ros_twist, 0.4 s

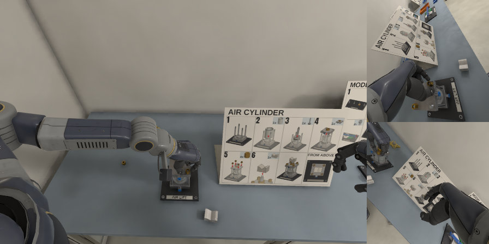R 402 -293 290, 0 0 -100, 87 50 0, 34, tips 15 22 125, 23 71 125, 6 71 125, -10 41 66, -21 39 60. L 413 88 127, 0 1 -100, -55 84 1, 11, tips 15 -29 124, 15 -65 125, 7 -44 75, -10 -40 66, -21 -39 59. Base. Head 15 45. Camera 111 20 667, 68 18 -71, 26 -97 0

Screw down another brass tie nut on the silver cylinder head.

right_twist: {linear: {x: 0.000, y: 0.000, z: 0.000}, angular: {x: 0.00, y: 0.00, z: 0.00}}
right_gripper: {position: 0.034}
right_thumb: {thumb_x: 0.000, thumb_y: 0.000, thumb_z: 0.000}
right_index: {index_x: 0.000, index_y: 0.000, index_z: 0.000}
right_middle: {middle_x: 0.000, middle_y: 0.000, middle_z: 0.000}
right_ring: {ring_x: 0.000, ring_y: 0.000, ring_z: 0.000}
right_little: {little_x: 0.000, little_y: 0.000, little_z: 0.000}
left_twist: {linear: {x: 0.000, y: 0.001, z: 0.002}, angular: {x: -0.01, y: -0.02, z: 1.49}}
left_gripper: {position: 0.011}
left_thumb: {thumb_x: 0.000, thumb_y: 0.000, thumb_z: 0.000}
left_index: {index_x: 0.000, index_y: 0.000, index_z: 0.000}
left_middle: {middle_x: 0.000, middle_y: 0.000, middle_z: 0.000}
left_ring: {ring_x: 0.000, ring_y: 0.000, ring_z: 0.000}
left_little: {little_x: 0.000, little_y: 0.000, little_z: 0.000}
cmd_vel: {linear: {x: 0.000, y: 0.000}, angular: {z: 0.000}}
head: {pan: 0.00, tilt: 0.00}
